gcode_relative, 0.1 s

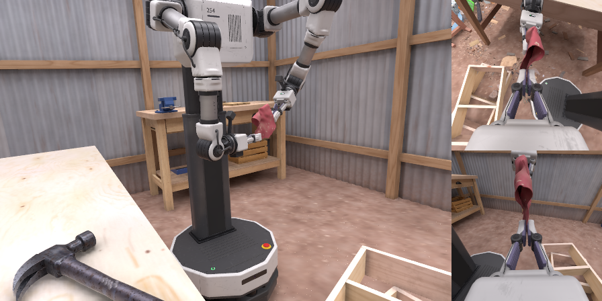R 377 -40 865, -22 98 0, 97 22 9, 2. L 345 66 923, 25 -77 -59, -95 -30 0, 2. Camera 1146 -615 1035, -84 49 -22, 51 86 -6

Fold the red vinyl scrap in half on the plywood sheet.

T1 G91 G1 X0.0 Y0.1 Z0.0 A0.0 B0.0 C0.0 S0.4
T2 G91 G1 X-0.3 Y-2.2 Z-4.1 A-3.8 B-0.9 C-1.1 S0.0
